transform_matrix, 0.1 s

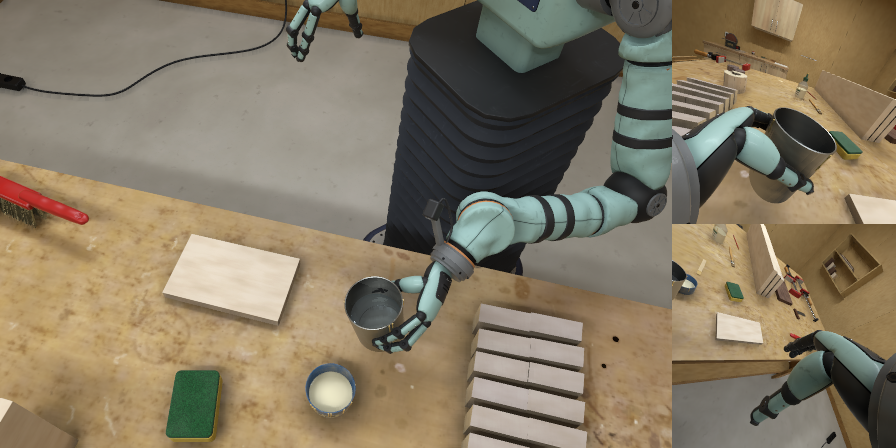R 405 15 312, 0 0 -100, 100 0 0, 81, tips 13 -10 103, 18 89 104, 3 90 105. L 514 341 107, 80 -38 -46, -43 -90 0, 71, tips 11 4 105, 17 -80 106, 3 -80 106. Camera 727 593 806, -28 -49 -82, -87 50 0
right matrix: 0.000 1.000 -0.002 0.405 1.000 0.000 -0.002 0.015 -0.002 -0.002 -1.000 0.312; gripper: 0.081; thumb: 0.013 -0.010 0.103; index: 0.018 0.089 0.104; middle: 0.003 0.090 0.105
left matrix: 0.414 -0.426 0.805 0.514 -0.197 -0.905 -0.377 0.341 0.889 -0.003 -0.458 0.107; gripper: 0.071; thumb: 0.011 0.004 0.105; index: 0.017 -0.080 0.106; middle: 0.003 -0.080 0.106

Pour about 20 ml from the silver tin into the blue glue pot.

right matrix: 0.000 1.000 -0.001 0.405 1.000 0.000 -0.001 0.015 -0.001 -0.001 -1.000 0.312
left matrix: 0.484 -0.426 0.765 0.520 -0.228 -0.905 -0.360 0.359 0.845 0.000 -0.535 0.106; gripper: 0.056; thumb: 0.012 -0.022 0.107; index: 0.017 -0.060 0.106; middle: 0.004 -0.068 0.105
